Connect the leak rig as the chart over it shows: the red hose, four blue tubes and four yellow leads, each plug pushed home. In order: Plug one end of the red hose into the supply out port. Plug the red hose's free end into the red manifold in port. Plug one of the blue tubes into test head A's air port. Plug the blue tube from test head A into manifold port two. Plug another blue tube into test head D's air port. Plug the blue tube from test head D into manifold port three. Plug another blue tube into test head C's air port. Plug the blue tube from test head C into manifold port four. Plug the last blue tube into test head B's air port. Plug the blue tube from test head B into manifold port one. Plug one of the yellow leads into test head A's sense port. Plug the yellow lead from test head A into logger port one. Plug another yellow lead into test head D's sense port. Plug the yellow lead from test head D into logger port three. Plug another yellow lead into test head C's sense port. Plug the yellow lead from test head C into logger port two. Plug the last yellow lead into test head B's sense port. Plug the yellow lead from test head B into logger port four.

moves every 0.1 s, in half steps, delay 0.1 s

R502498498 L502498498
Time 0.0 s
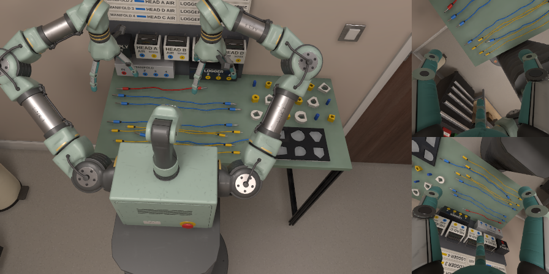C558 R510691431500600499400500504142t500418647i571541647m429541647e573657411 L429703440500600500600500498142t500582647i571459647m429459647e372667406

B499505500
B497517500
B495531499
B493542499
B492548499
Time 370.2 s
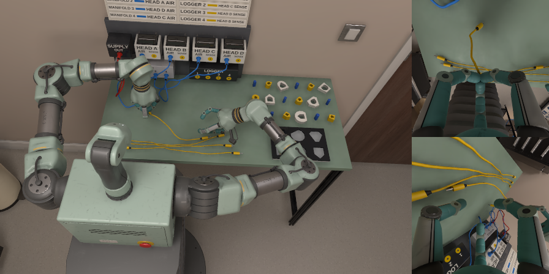C558 R512772435424564510437423511059t500462647i532519646m468519646e589738366 L453756440499600499579501562001t500508634i507496634m492496634e384702427

L511426505500452500500
L509426507500452500500e520468496
L509426507500454500500
L509428507500454500500
L509426507502454500500
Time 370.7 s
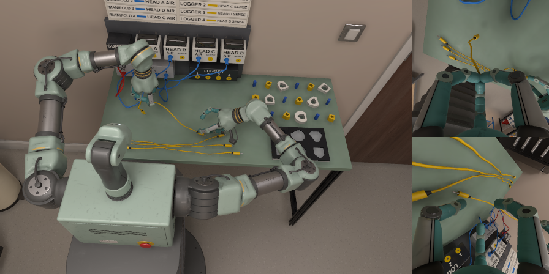C558 R512772435424564510437423511059t500462647i532519646m468519646e589738366 L456740442500600499552501586001t500508634i507496634m493496634e387694426

L509426507502454500500
L507428505500454500500
L507432505500454500500
L508440503500458500500
L510452501500464500500
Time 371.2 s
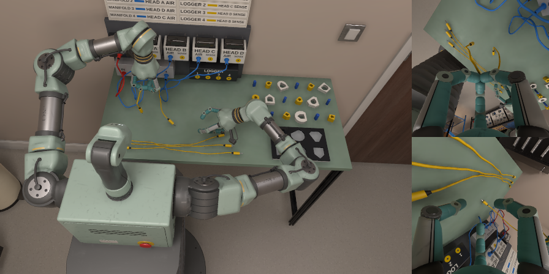C558 R512772435424564510437423511059t500462647i532519646m468519646e589738366 L458725444500600499519501598000t500508633i507496634m493496634e392684424

L510466501500472500500
L514484498
L520496498502492500500
L528504497
R496496502 L538504496
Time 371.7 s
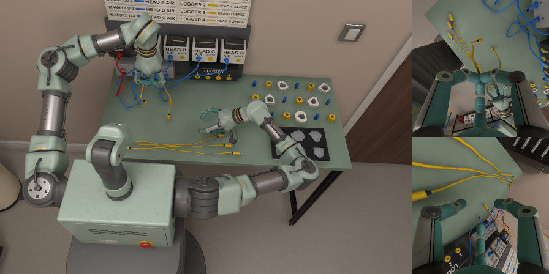C558 R512772435424564510436424511059t500462647i532519646m468519646e589738366 L462720445500600499503501600000t500508633i507496634m493496634e396680423

R483496526 L544502495
R469496548 L544500495
R469496546 L530498497
hold
hold
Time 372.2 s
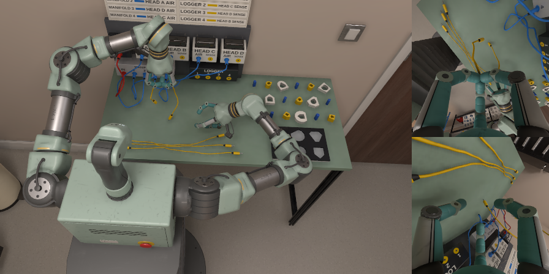C558 R508772442424564510437423511059t500462647i532519646m468519646e585740373 L470721444500600500503500600000t500508633i507496634m493496634e405680423

hold
hold
hold
hold
R498498500
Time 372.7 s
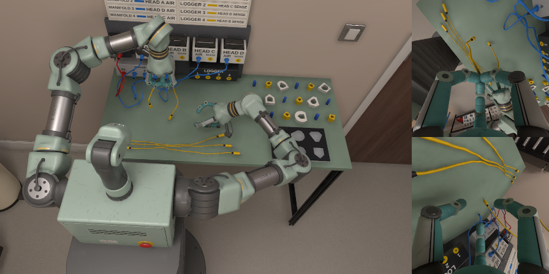C558 R507772442424564510436423511059t500462647i532519646m468519646e585740373 L470721444500600500503500600000t500508633i507496634m493496634e405680422

hold
hold
L498498496
hold
hold
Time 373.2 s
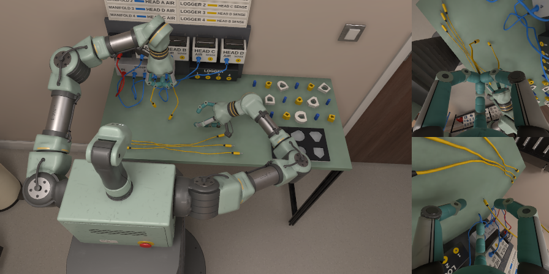C558 R507772442424564510437423511059t500462647i532519646m468519646e584740373 L470721444500600500503500600000t500508633i507496634m493496634e405680422

hold
hold
hold
hold
hold
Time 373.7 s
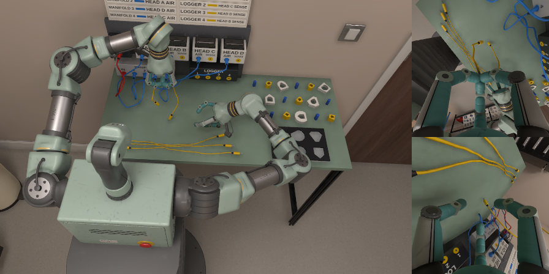C558 R507772442424564510437423511059t500462647i532519646m468519646e584740373 L470721444500600500503500600000t500508633i507496634m493496634e405680423

hold
hold
hold
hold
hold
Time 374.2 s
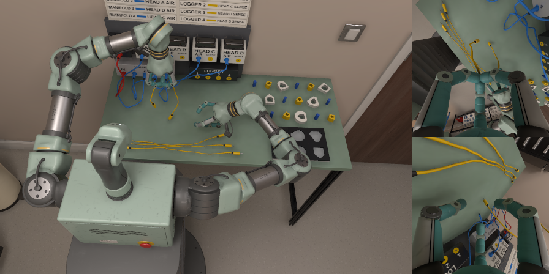C558 R507772442424564510437423511059t500462647i532519646m468519646e584740373 L470721444500600500503500600000t500508633i507496634m493496634e405680423

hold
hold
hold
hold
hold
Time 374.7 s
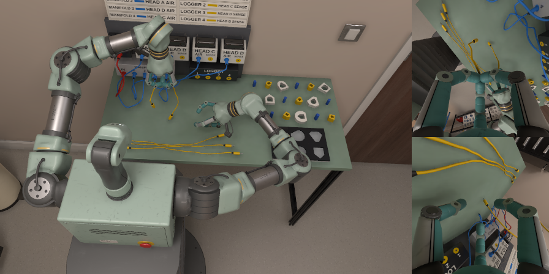C558 R507772442424564510437423511059t500462647i532519646m468519646e584740373 L470721444500600500503500600000t500508633i507496634m493496634e405680423

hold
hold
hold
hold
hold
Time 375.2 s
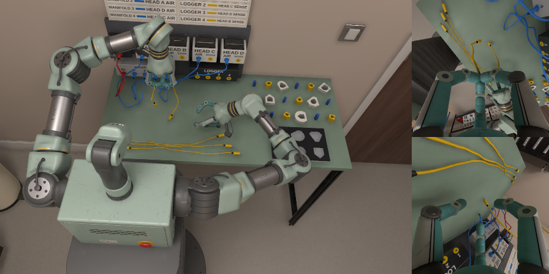C558 R507772442424564510437423511059t500462647i532519646m468519646e584740373 L470721444500600500503500600000t500508633i507496634m493496634e405680423

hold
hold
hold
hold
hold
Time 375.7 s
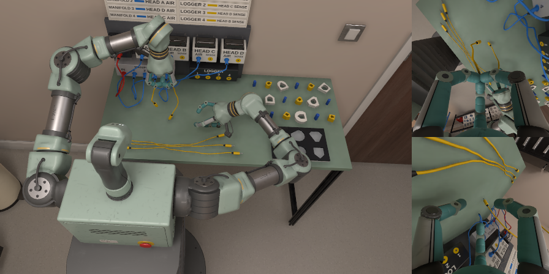C558 R507772442424564510437423511059t500462647i532519646m468519646e584740373 L470721444500600500503500600000t500508633i507496634m493496634e405680423

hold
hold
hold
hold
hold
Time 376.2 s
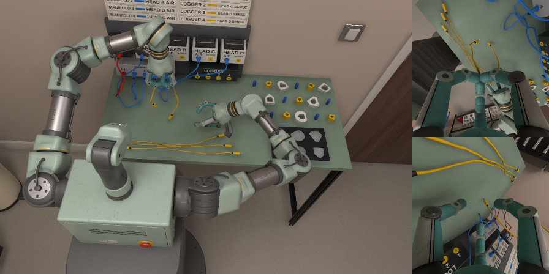C558 R507772442424564510437423511059t500462647i532519646m468519646e584740373 L470721444500600500503500600000t500508633i507496634m493496634e405680423

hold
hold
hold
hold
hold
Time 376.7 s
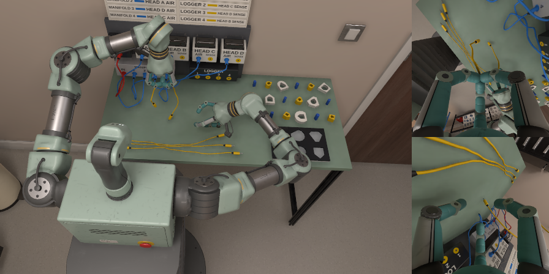C558 R507772442424564510437423511059t500462647i532519646m468519646e584740373 L470721444500600500503500600000t500508633i507496634m493496634e405680423

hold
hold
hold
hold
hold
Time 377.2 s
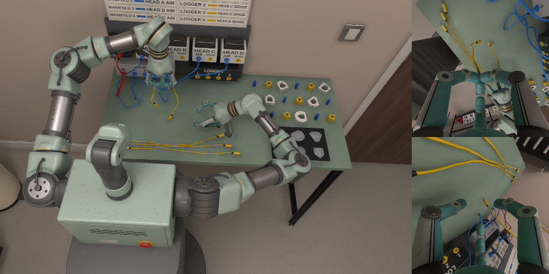C558 R507772442424564510437423511059t500462647i532519646m468519646e584740373 L470721444500600500503500600000t500508633i507496634m493496634e405680423

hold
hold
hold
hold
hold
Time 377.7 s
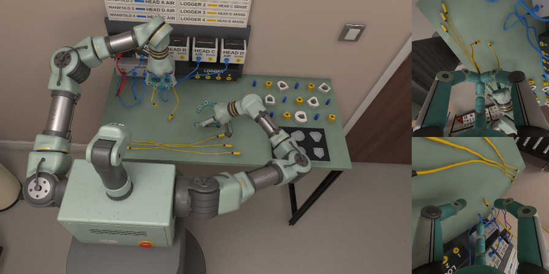C558 R507772442424564510437423511059t500462647i532519646m468519646e584740373 L470721444500600500503500600000t500508633i507496634m493496634e405680423

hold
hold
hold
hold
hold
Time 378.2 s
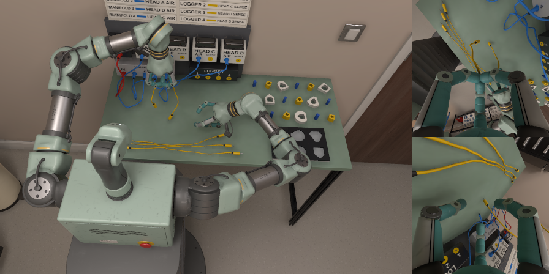C558 R507772442424564510437423511059t500462647i532519646m468519646e584740373 L470721444500600500503500600000t500508633i507496634m493496634e405680423

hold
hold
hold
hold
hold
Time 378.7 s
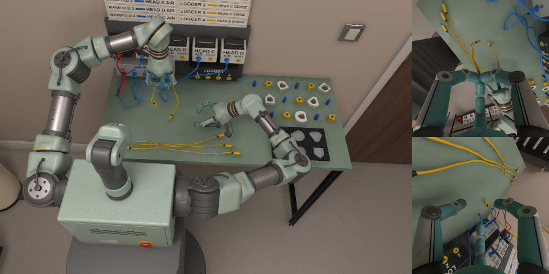C558 R507772442424564510437423511059t500462647i532519646m468519646e584740373 L470721444500600500503500600000t500508633i507496634m493496634e405680423

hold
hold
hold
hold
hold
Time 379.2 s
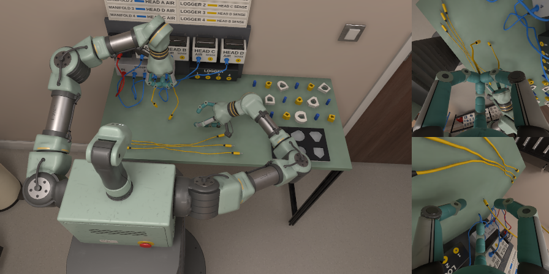C558 R507772442424564510437423511059t500462647i532519646m468519646e584740373 L470721444500600500503500600000t500508633i507496634m493496634e405680423

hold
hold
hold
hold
R460514519501494492500t500505500i497498500m503498500
